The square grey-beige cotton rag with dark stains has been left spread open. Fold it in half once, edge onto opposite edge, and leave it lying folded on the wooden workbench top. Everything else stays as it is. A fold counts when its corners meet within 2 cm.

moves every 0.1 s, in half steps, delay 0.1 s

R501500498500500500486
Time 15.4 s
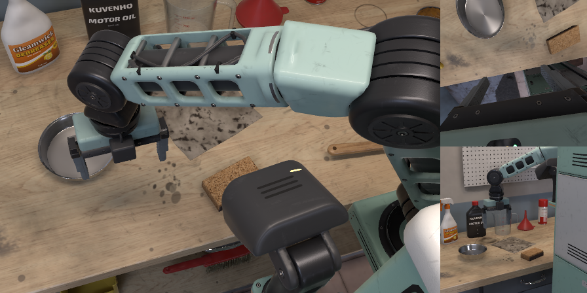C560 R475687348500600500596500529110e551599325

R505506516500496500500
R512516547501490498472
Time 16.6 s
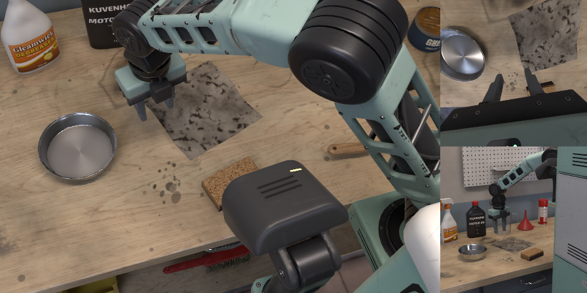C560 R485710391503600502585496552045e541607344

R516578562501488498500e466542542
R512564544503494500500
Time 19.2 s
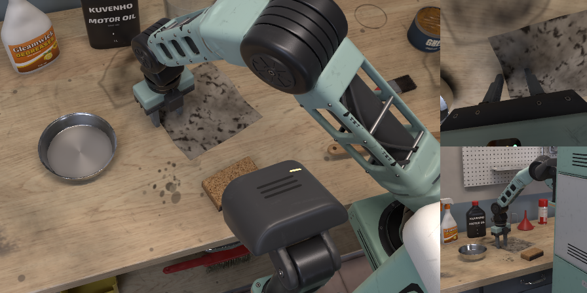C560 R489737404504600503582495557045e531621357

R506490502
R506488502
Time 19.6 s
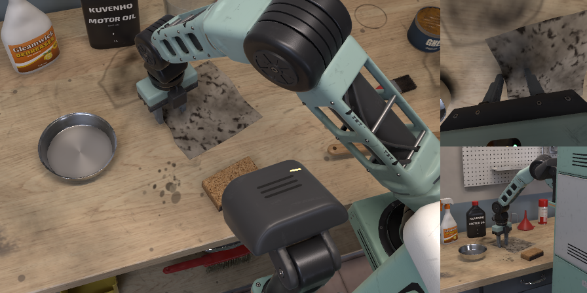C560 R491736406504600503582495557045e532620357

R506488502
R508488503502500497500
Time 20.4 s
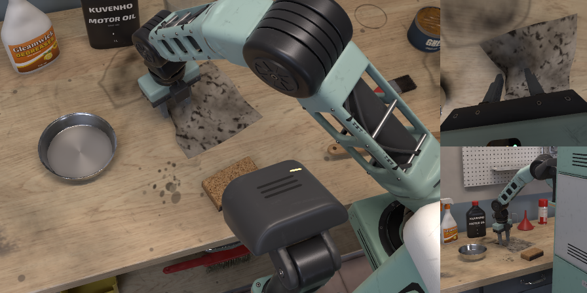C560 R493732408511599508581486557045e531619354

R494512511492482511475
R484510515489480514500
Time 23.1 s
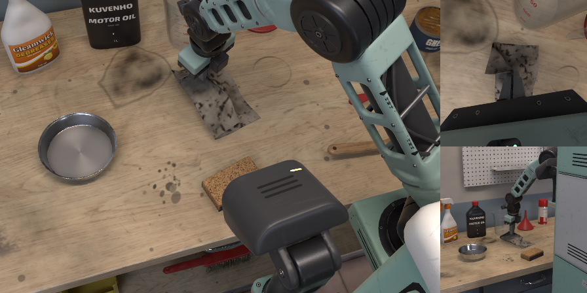C560 R509725425499598521570486570002e545610361

R534524521504508511500
R525530516495508516500
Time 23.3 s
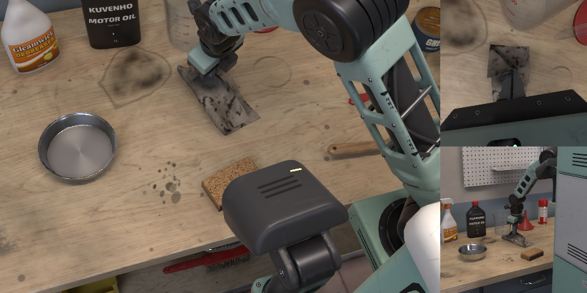C560 R513727428498597525572484568002e546610362

R518532509490508520500
R512526507486510525500
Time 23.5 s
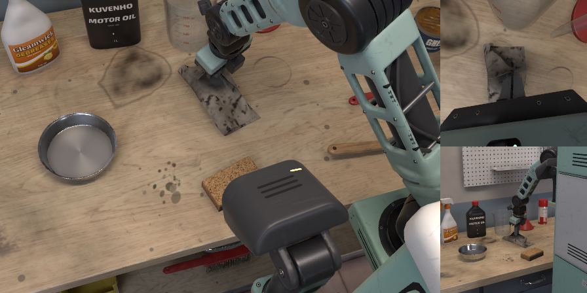C560 R515730430494597525574488566002e548610366

R507518500486510525500
R503508500491508518500
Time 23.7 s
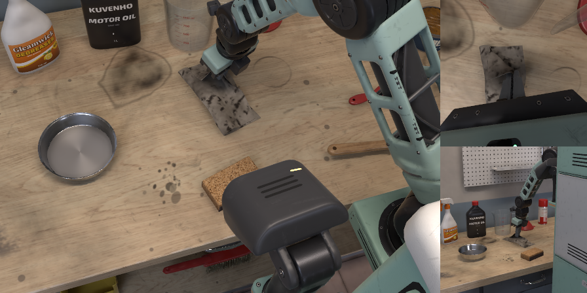C560 R517733430487597521577496564002e553610372

hold
hold
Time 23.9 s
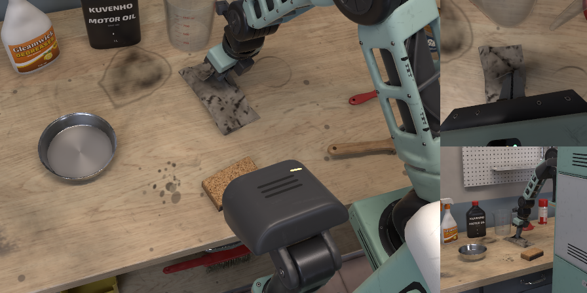C560 R517734431481597518579504562002e558610377

hold
hold
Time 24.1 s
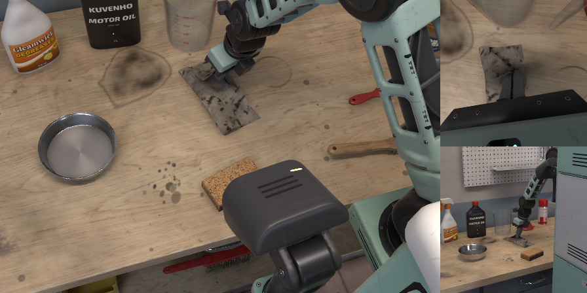C560 R517734431480596518579505561002e558610377

R501500498500500500514
R501500498500500500512
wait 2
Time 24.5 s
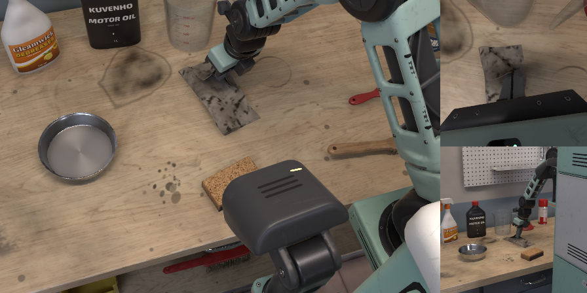C560 R517734431480596518579505561002e559610377

hold
hold
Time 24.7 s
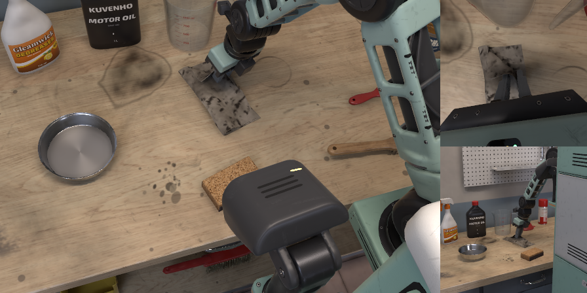C560 R517734431480596517579505561016e559610377

hold
hold
R502498501498502499508
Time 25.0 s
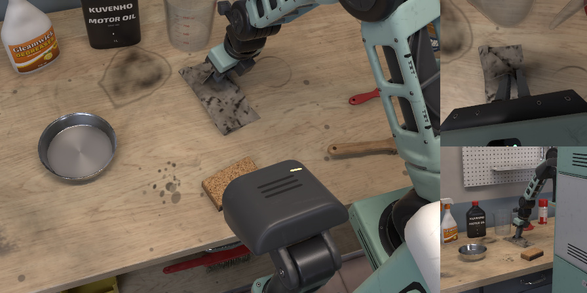C560 R517734431480596517579505561014e559610377

R505500504494504498500
R507502510491508498516
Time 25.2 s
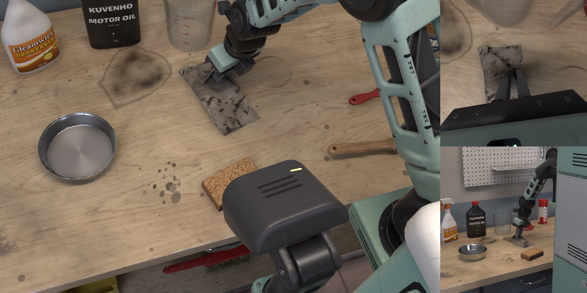C560 R517734431481597517579505561015e558610377

R509502514488510499500e495512514
R509500522488510499504
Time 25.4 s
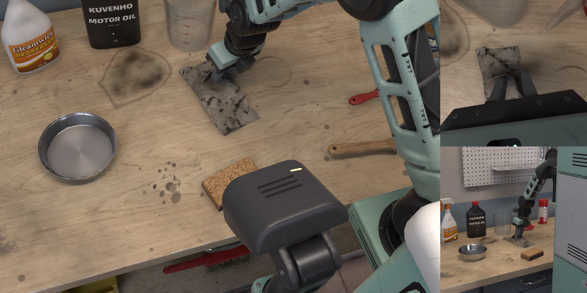C560 R518735432482597514581507558030e558611378

R508500526490510497500
R507500530491510496500
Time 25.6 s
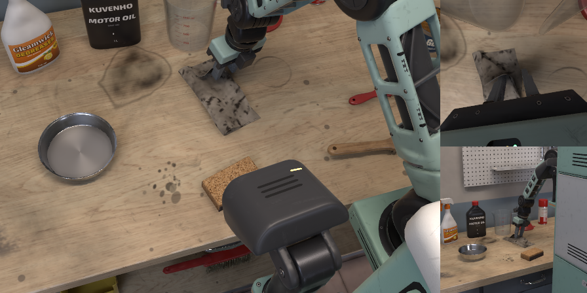C560 R519735434482598511583509555034e558612380

R506500529494510495500
R505498524497508498500
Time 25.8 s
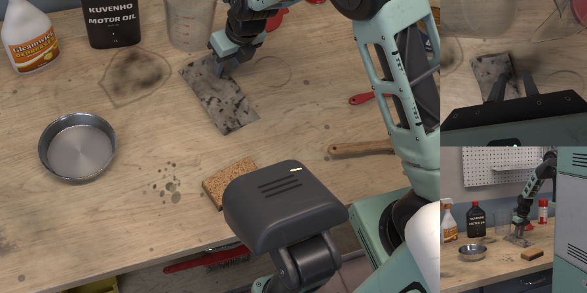C560 R520735437484598508585509552034e557614381

R506496519498504499500
R503496512
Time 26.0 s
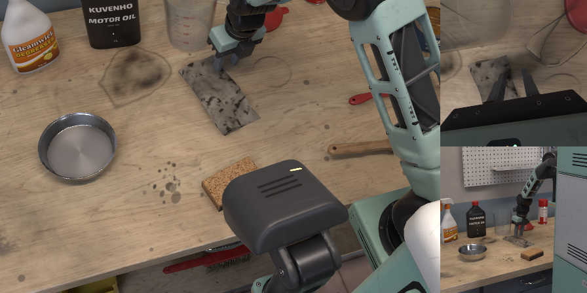C560 R520735440485599508586509550034e556615383

R501498506
hold
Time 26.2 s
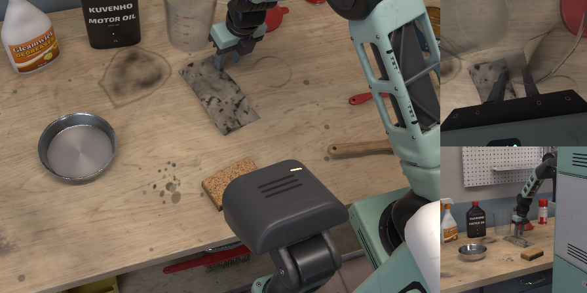C560 R520735441486599507586509550034e556616383

hold
hold
R503482492502500497500
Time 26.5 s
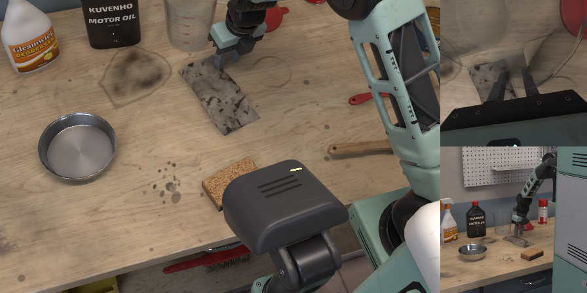C560 R520735441486599507586509550034e556616384

R508462486505500494515
R517442470502500491500
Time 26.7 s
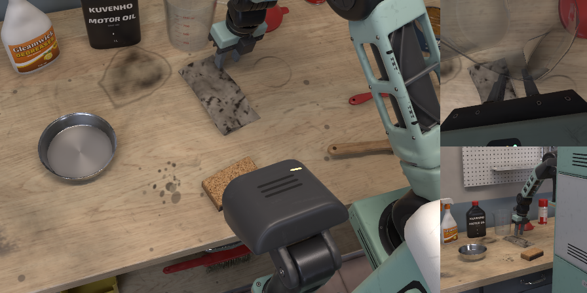C560 R521733441487599508586508550034e556616383

R531432456497500490530
R542422441493500490500
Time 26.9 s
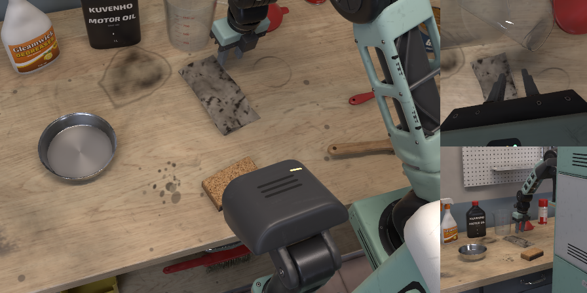C560 R522728438489599509586505550048e556612378

R546412432492500491515
R549408429492500491500
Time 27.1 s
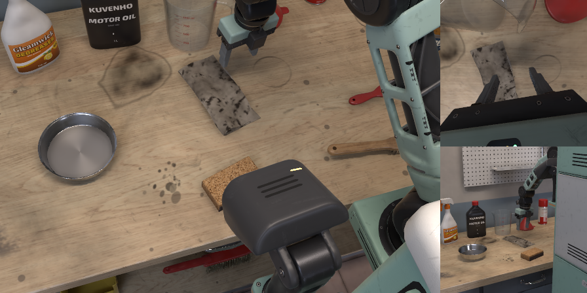C560 R527720432493600507587503550077e559607373

R550406427492500491500
R551408429493500490500
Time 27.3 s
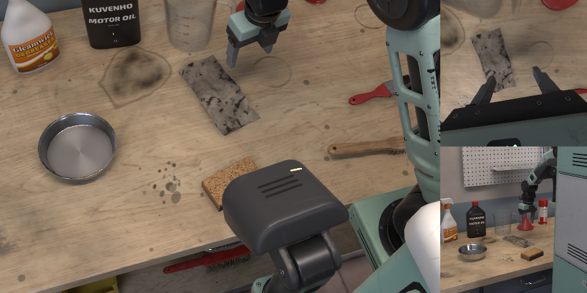C560 R531711426495600504587502550078e564601366

R550410430493500490500
R543424440
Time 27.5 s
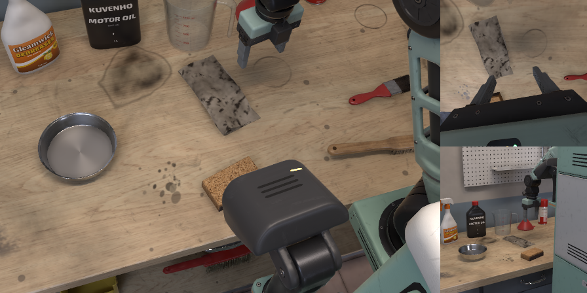C560 R536703419498600502587501550078e569596359

R529444454
R516470475
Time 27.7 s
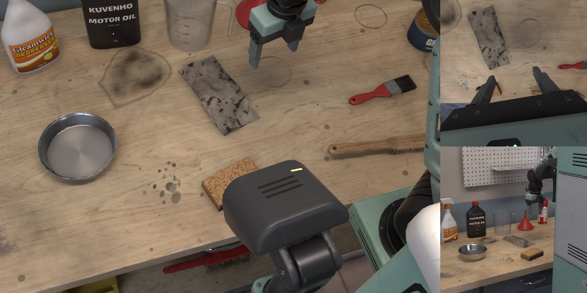C560 R540696414500600501587500550078e575592352

R506486489
hold
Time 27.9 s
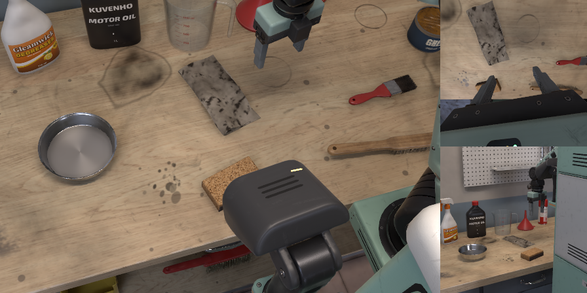C560 R541693412500600501587500550078e579590349

hold
hold
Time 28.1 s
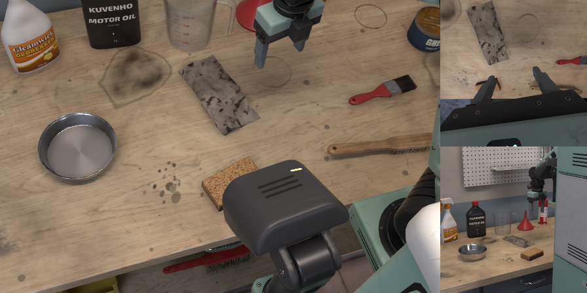C560 R541693412500600500587500550078e579590349

hold
hold
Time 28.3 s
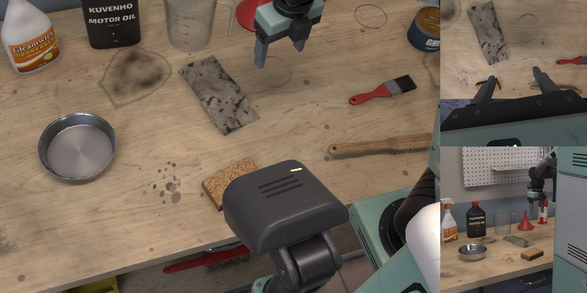C560 R541693412500600500587500550078e579590349

hold
hold
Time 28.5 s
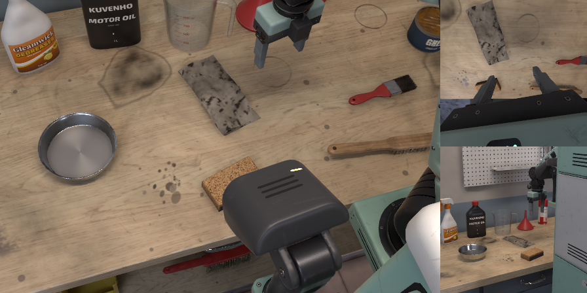C560 R541693412500600500587500550078e579590349

hold
hold
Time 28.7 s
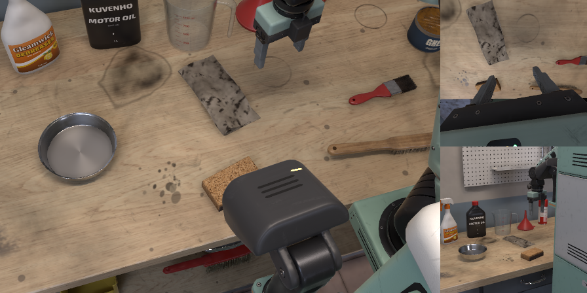C560 R541693412500600500587500550078e579590349

done
